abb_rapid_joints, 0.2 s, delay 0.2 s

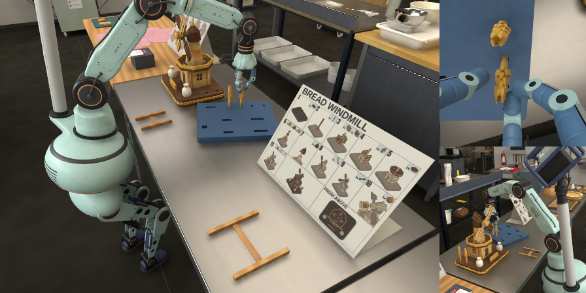R joints 34 28 75 6 70 -54, 464 -303 113, 0 1 -100, 95 32 0, 17, tips 0 -34 146, 7 4 147, -7 3 147. Torso joints 230. Base. Camera -423 -1042 690, 56 56 -61, 70 -71 0
MoveAbsJ [33.6,27.8,75.3,6.3,69.6,-54.0], vmax, fine, tool0;
g_MoveTo 17.2;
Set_thumb [0.0,-34.4,146.2];
Set_index [7.1,3.8,147.0];
Set_middle [-6.6,3.3,147.5];
Set_torso [230.4];
Set_base [0.0,0.0,0.0];

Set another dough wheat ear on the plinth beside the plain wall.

MoveAbsJ [33.8,27.8,76.8,6.4,68.0,-54.4], vmax, fine, tool0;
g_MoveTo 0.1;
Set_thumb [0.0,-28.1,146.2];
Set_index [3.9,2.5,146.4];
Set_middle [-3.4,2.3,146.8];
Set_base [0.0,-0.1,0.0];
